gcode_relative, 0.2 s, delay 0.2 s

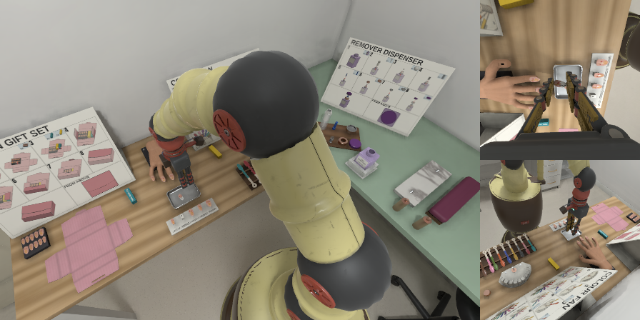R 516 195 877, 4 1 -100, -97 -23 -4, 28. Camera 44 167 1590, 54 -21 -81, -36 -93 0

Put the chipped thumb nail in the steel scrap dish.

G91 G1 X0.2 Y-0.1 Z-6.6 A0.0 B0.0 C0.0 S20.0
